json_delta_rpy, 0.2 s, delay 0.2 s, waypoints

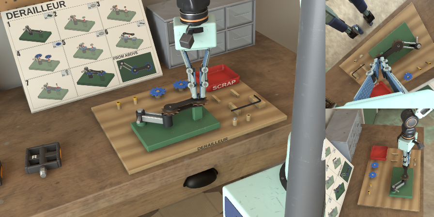R 439 37 997, 0 0 -100, 40 92 0, 7. Base. Camera -425 452 1555, 79 -29 -53, -40 -91 -9

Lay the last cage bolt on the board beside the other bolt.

{"arm": {"position": {"x": 0.0, "y": 0.0, "z": 3.5}, "rotation": {"roll": 0.1, "pitch": -0.1, "yaw": -0.3}, "grip": 0.01}, "base": {"forward": 0.0, "left": -0.1, "turn_left": 0.0}}
